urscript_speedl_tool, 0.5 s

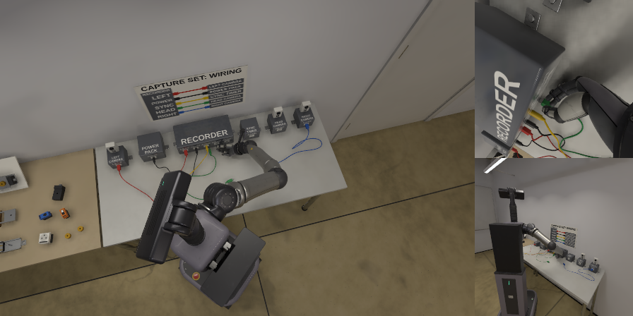R -79 1475 656, -98 8 18, 8 100 1, 7, tips 13 29 104, 19 50 105, 5 48 104, -8 34 54. Base. Camera 1514, 1 93 38, 100 -1 0

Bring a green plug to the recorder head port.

speedl(in_tool([-0.003, 0.000, 0.005, 0.01, 0.12, 0.00]), a=5)
rq_move(202)
set_thumb([0.000, 0.000, 0.000])
set_index([0.000, 0.000, 0.000])
set_middle([0.000, 0.009, 0.000])
set_ring([0.000, 0.000, 0.000])
set_base([0.000, 0.000, 0.000])
